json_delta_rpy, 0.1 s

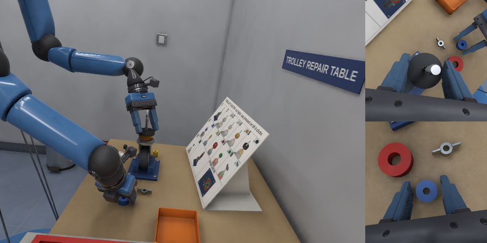R 443 -187 19, 24 52 -82, 91 -42 0, 47. L 514 -34 181, 24 -52 -82, -90 -43 0, 54. Base. Camera 421 -837 499, 24 91 -33, 97 -22 12

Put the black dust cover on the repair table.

{"right": {"position": {"x": 0.0, "y": -0.1, "z": 1.3}}, "left": {"position": {"x": -0.4, "y": 0.0, "z": 13.3}, "grip": 0.47}}
